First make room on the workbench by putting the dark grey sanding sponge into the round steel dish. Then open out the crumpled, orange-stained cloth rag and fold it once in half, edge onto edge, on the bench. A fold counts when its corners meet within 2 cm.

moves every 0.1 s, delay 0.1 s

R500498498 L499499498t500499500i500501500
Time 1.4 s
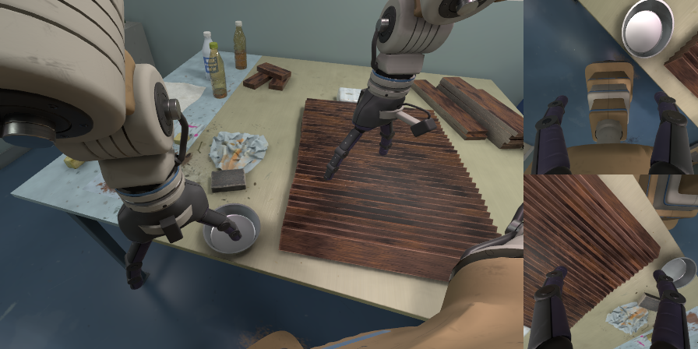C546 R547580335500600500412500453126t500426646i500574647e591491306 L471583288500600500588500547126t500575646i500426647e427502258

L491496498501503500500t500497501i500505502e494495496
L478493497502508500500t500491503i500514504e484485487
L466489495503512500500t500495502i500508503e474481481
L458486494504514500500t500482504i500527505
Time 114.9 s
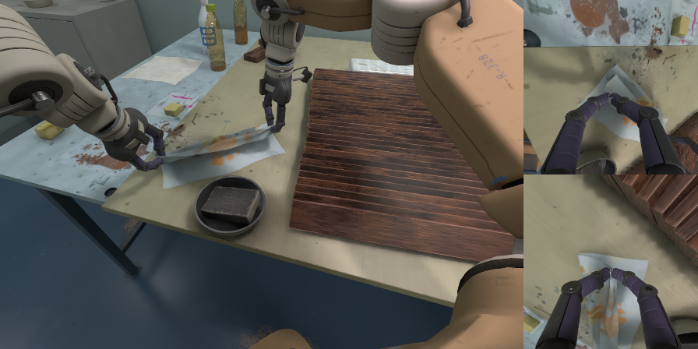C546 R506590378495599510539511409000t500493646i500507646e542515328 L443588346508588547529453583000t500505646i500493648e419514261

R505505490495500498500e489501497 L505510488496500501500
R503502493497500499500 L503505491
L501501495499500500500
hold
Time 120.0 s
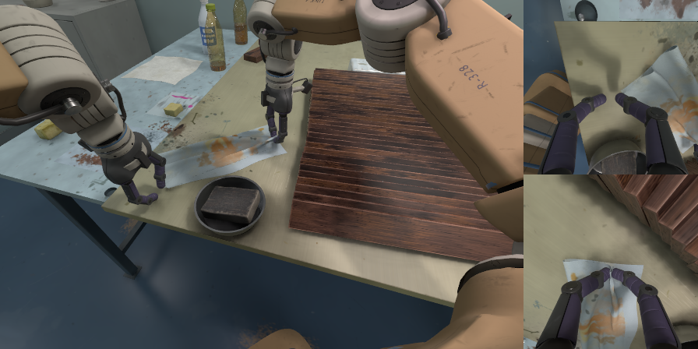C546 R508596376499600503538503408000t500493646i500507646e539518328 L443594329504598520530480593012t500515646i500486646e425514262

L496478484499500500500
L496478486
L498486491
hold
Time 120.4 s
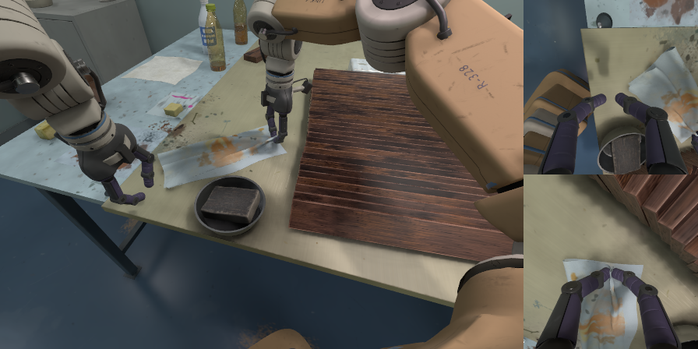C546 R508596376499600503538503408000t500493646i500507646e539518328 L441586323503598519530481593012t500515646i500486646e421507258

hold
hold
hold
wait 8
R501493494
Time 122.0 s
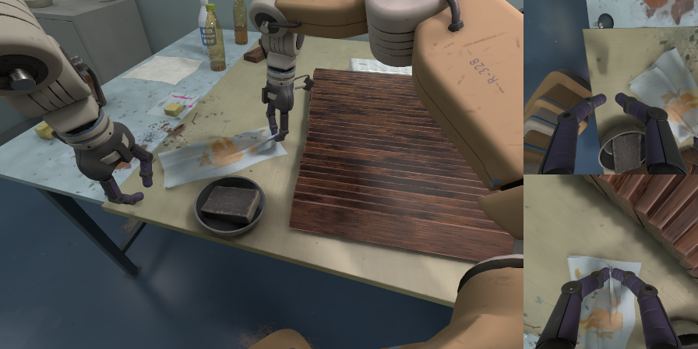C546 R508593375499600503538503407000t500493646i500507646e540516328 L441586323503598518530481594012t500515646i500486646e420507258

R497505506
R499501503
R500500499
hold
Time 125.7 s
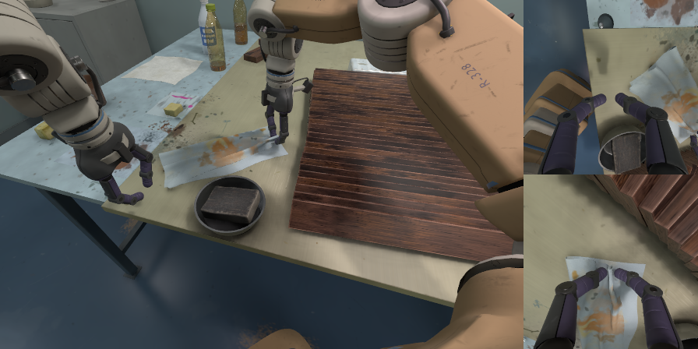C546 R508595375499600503537503407010t500486646i500513647e540517328 L441586323503598518530481594012t500515646i500486646e421507258

R500498496
hold
R501499497
R500499497
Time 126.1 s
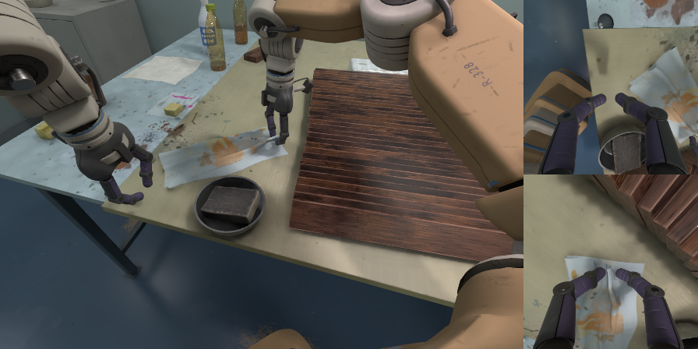C546 R508595375499600503537503407015t500484646i500516647e540517328 L441586323503598518530481594012t500515646i500486646e421507258

R498496496
R495493496
R494492496
R495492495
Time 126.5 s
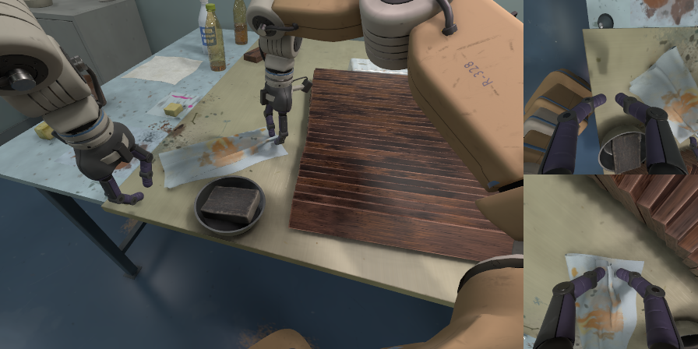C546 R507594375499600503537503407016t500483646i500516647e539517327 L441586323503598518530481594012t500515646i500486646e420507258

R497495496
hold
hold
hold
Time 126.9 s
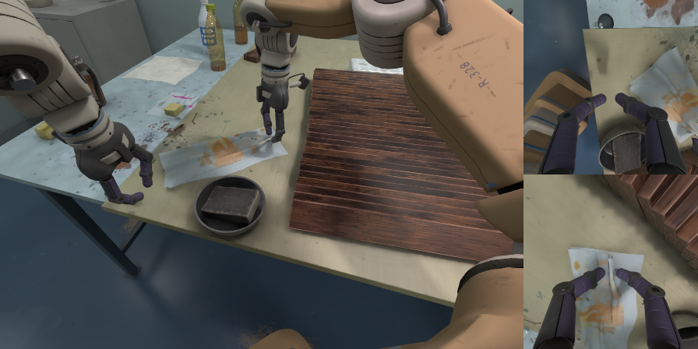C546 R506592374499600503537503407016t500483646i500516647e537516326 L442586323503598518530481594012t500515646i500486646e421507258

R499500498499500501500t500498500i500502500
R498500499497500503500t500496500i500504500
R497500500496500503500
R497500500496499503500t500496500i500505500
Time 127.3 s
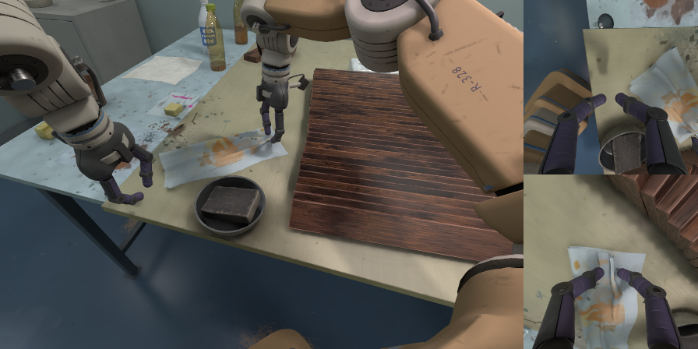C546 R505593375496600499537501407021t500481646i500518647e536517326 L441586323503598518530481594012t500515646i500486646e421507258

R497501500497499504500i500503500e491510499
R498501500497500503500
R499503499498500502500
R499505497
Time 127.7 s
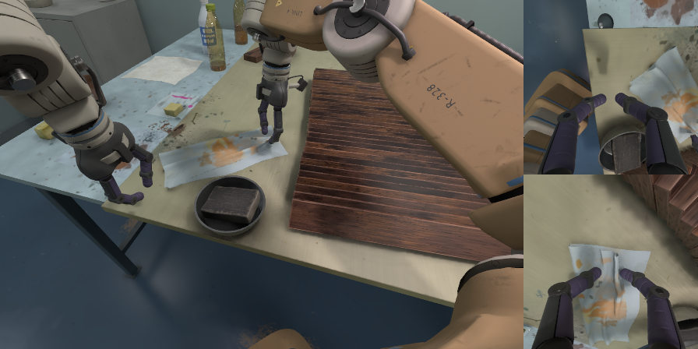C546 R503594376492599494538498408027t500478646i500522647e531521326 L442586323503598518530481594012t500515646i500486646e421507258

R501506497
R501505497
R501503497
hold
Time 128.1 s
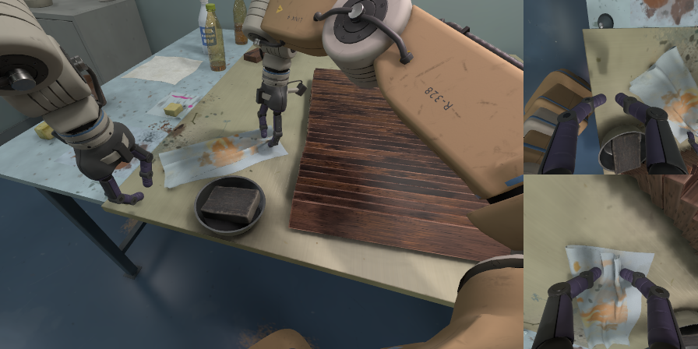C546 R503596376491599494538498408027t500478646i500522647e532523326 L442586323503598518530481594012t500515646i500486646e421507258

Rt500499500
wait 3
R500500497
R500501496t500496501i500503500
R501501495t500495501
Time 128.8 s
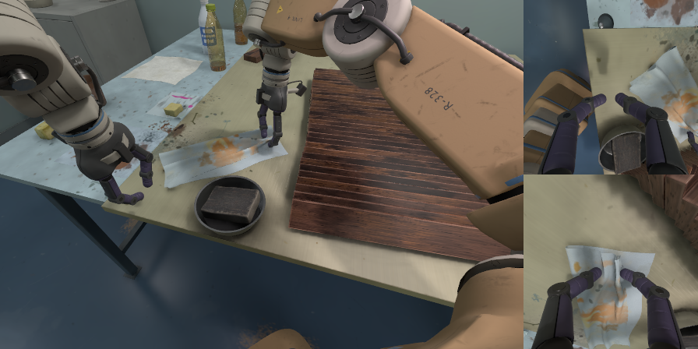C546 R503596376491599494538498408027t500478646i500522647e532523326 L441586323503598518530481594012t500515646i500486646e421507258

R502500494t500492501i500506500
R502500494t500492501
R502501494t500490500i500505500
R502501494t500491500
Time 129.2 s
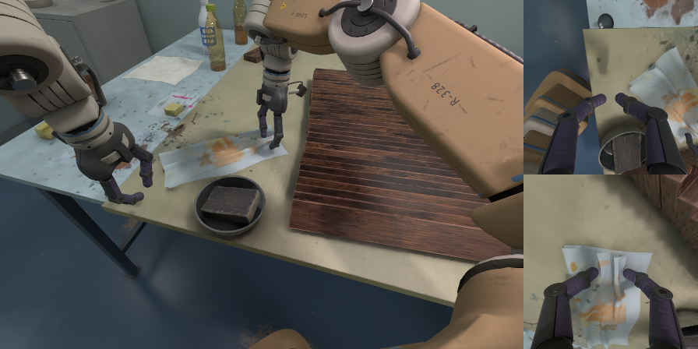C546 R503596375491599494538498408038t500473646i500527647e533522327 L441586323503598518530481594012t500515646i500486646e421507258

R502500494t500490500i500504500
R502500494t500492501
R502501494t500492500i500505500
R502501494
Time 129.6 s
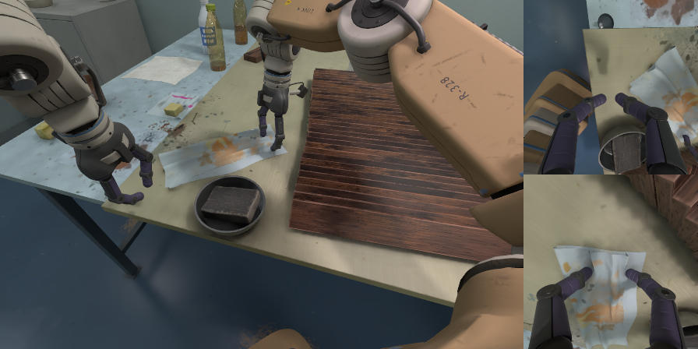C546 R504597374491599494538498408050t500464646i500531647e536521328 L441586323504598518530481594012t500515646i500486646e421507258

R502500494t500493500i500505500
R502500494i500505500
R502501494t500494501i500508500
R502501493t500496501
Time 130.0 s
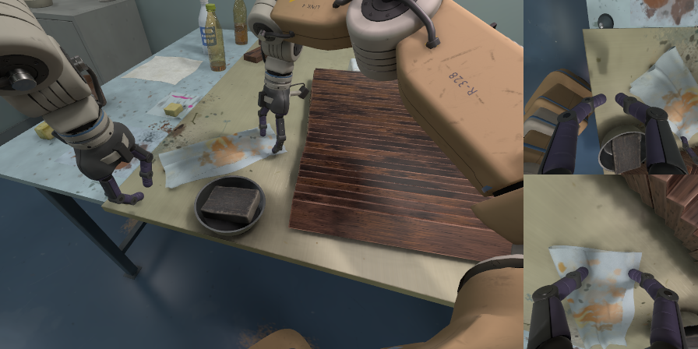C546 R504597373491599494538498408061t500458645i500535646e538521328 L441586323504598518530481594012t500515646i500486646e421507258

R502500493t500495501i500508500
R502501494t500497500i500507500
Rt500499500i500502500
Rt500501500i500499500
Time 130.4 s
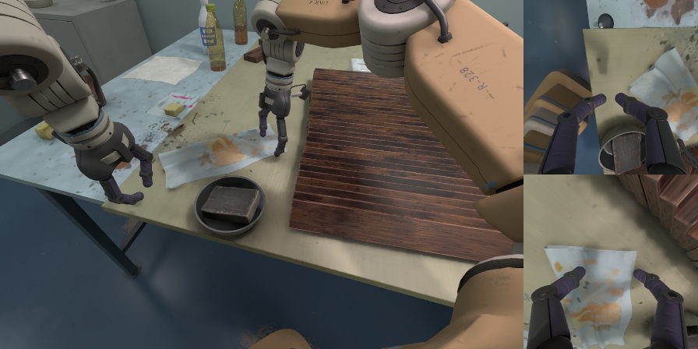C546 R505597372491599495538499408074t500453646i500543647e541520329 L441586323503598518530481594012t500515646i500486646e421507258

R501500496t500502500
Rt500503500i500498500
Rt500504500
Rt500505500
hold
Rt500504500
hold
Rt500503501
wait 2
R501494496t500502500 L499493497
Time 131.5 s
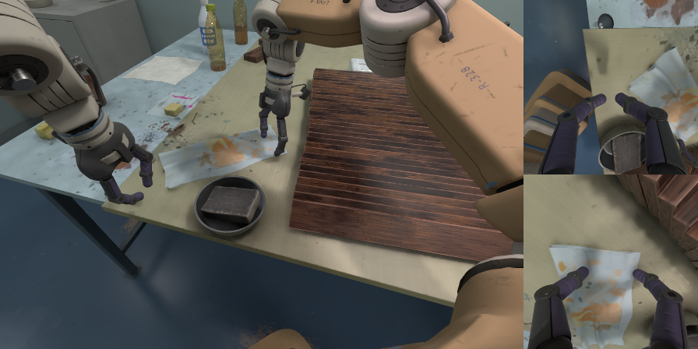C546 R505596372491599495538499408066t500459646i500541647e541520329 L441586323503598518530481594012t500515646i500486646e421507258

R501485496e493491495 L497486495
R503477497500500500500t500500499 L495481492
R507472497501500500500t500498500 L494479490
R514468498502500501500t500498500e510479494 L490478487
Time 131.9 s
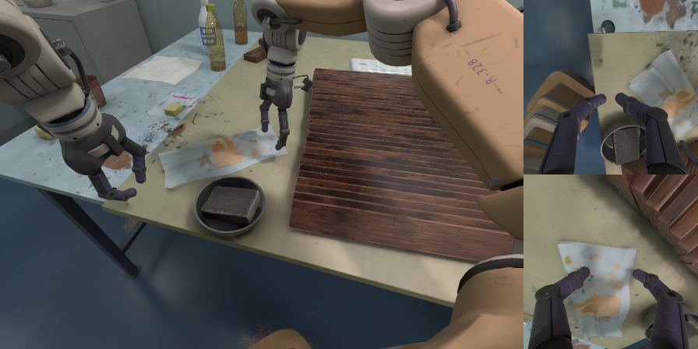C546 R506590371491599495538499408065t500460646i500541647e541516327 L440580321504598519530481594012t500515646i500486646e420504256

R519467498503501501500e517477494 L488479484
R522465498503501501500 L487478482
R521465498503500501500 L486479482e490485485
R519468498502500501500e510481490 L486481483
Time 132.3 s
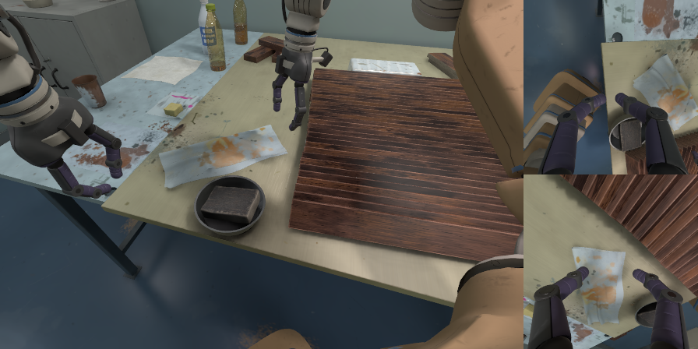C546 R514575372489599499538504407066t500459646i500541647e549505324 L435571315503598519530481593012t500515646i500486646e414498250

R516473498502500500500e505484490 L489484485
R511482499501501500500 L493489491
L497495496
hold
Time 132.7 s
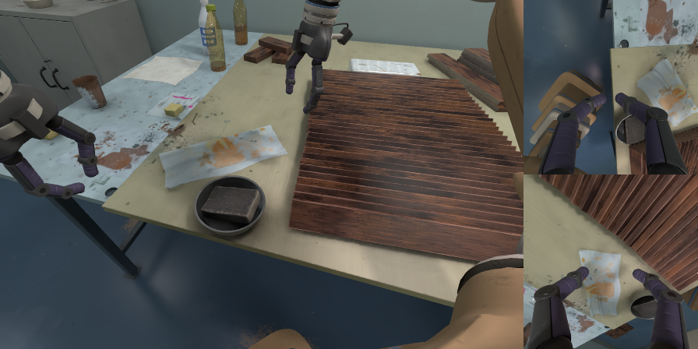C546 R520565372488599502537506407066t500459646i500541647e554498321 L431565311504598519530481594012t500515646i500486646e411493244

hold
R500498497
hold
hold
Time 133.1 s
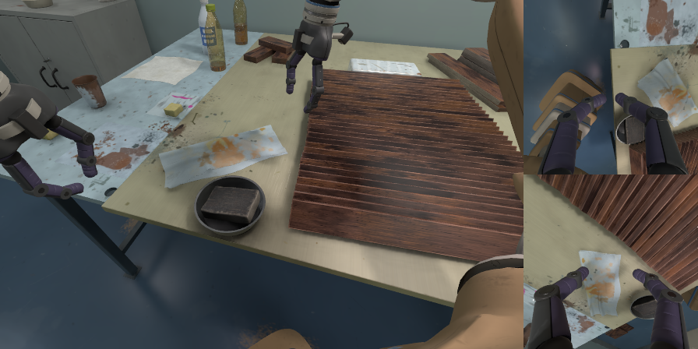C546 R520565372488599501537506407066t500459646i500541647e554498321 L431565311503598518530481594012t500515646i500486646e411493244

hold
hold
hold
hold
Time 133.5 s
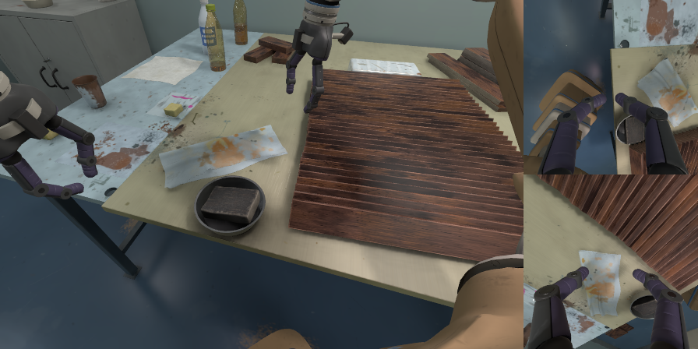C546 R520566372488599501537506407066t500459646i500541647e554498320 L431565311503598518530481594012t500515646i500486646e411493244

hold
hold
hold
hold
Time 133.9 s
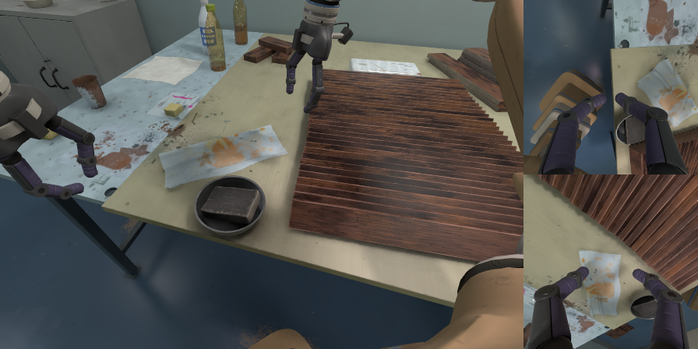C546 R520566372488599501537506407066t500459646i500541647e554498321 L431565311503598518530481594012t500515646i500486646e411493244

done
